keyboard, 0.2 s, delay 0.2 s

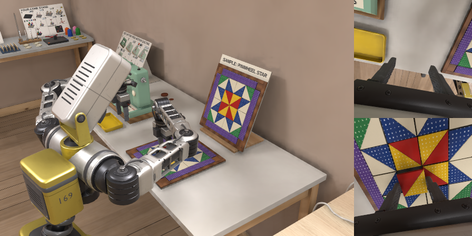R -87 836 1324, 0 100 -1, 55 -1 -83, 55. L -288 756 1509, 0 100 0, 53 0 -85, 74. Base. Camera 1658, -2 46 89, 100 4 0

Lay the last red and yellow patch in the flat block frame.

R> x6
